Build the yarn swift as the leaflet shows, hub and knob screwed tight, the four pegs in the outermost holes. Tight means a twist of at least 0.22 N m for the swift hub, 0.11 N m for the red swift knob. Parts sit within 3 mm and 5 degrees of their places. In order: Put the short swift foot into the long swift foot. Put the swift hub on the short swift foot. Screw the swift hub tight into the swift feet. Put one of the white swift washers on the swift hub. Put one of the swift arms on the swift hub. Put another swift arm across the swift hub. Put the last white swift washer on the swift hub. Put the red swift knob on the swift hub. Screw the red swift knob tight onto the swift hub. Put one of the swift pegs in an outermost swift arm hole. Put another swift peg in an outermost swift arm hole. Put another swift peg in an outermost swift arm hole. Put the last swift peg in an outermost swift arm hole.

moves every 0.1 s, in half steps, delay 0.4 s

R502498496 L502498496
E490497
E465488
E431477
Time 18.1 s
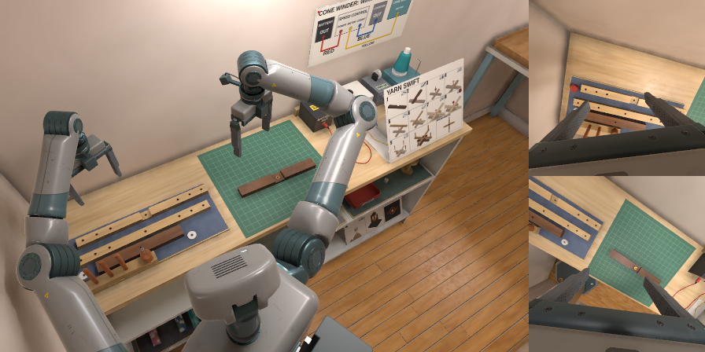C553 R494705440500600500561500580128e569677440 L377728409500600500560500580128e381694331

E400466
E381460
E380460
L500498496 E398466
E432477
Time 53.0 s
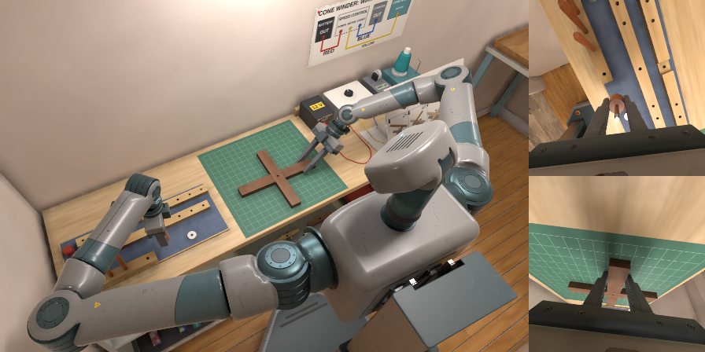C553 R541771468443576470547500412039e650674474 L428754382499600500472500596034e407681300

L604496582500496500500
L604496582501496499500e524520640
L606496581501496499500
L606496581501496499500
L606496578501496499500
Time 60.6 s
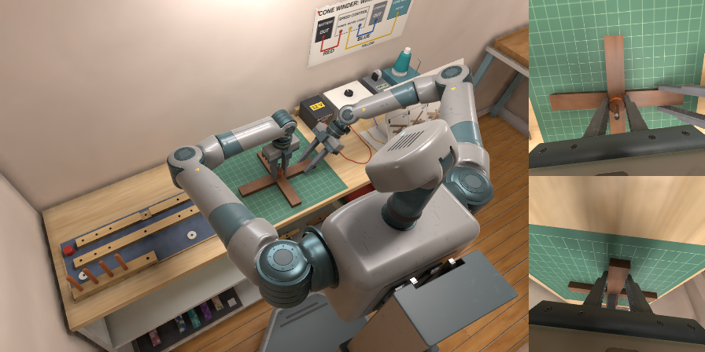C553 R542771468443576470547500412039e650674474 L518768455500600500587500549034e450695405

L497504497500614500500
L497504497500612500500
L499504499500596500500
L499504499501576499500
L499504499501548499500
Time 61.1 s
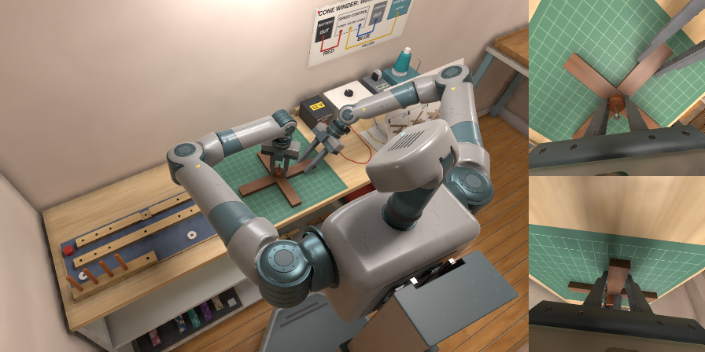C553 R542771468443576470547500412039e650674474 L518768456500600500596500471034e450692405

hold
hold
hold
hold
L499504499500518500500e503496503
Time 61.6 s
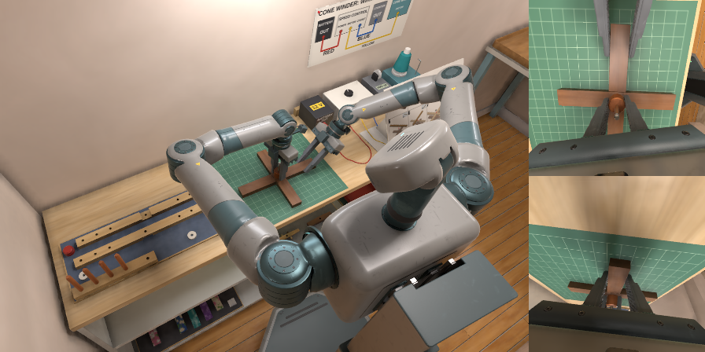C553 R542771468443576470547500412039e650674474 L518768456500600500561500421034e450689406

L497504500500540500500
L497504500500568500500
L497504500500590500500
L497504500501604501500
L499504499503612500500e504492504
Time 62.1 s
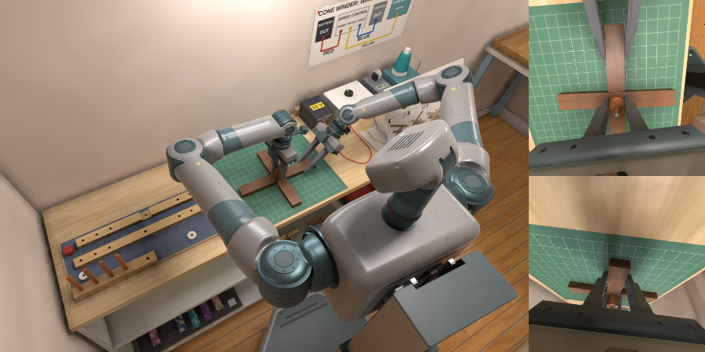C553 R542771468443576470547500412039e650674474 L518768456500600500556500417034e450689406

L499504499501614499500
L499504499500614500500
L499504499500614500500
L500504500500614500500e504490504
L500504500500614500500
